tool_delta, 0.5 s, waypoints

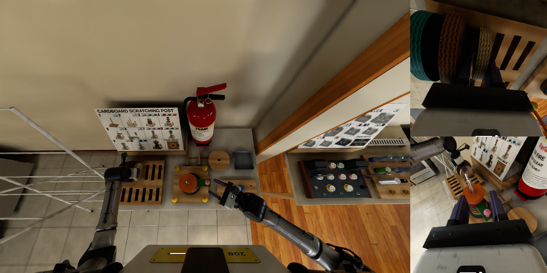R 40 632 9, -85 29 43, 45 -1 89, 42. L -422 845 97, 1 98 18, 100 -1 1, 28. Base. Head 0 69. Camera 914, 0 93 36, 100 0 0

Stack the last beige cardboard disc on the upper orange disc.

R500500500 L500500500500500501490 B500500500
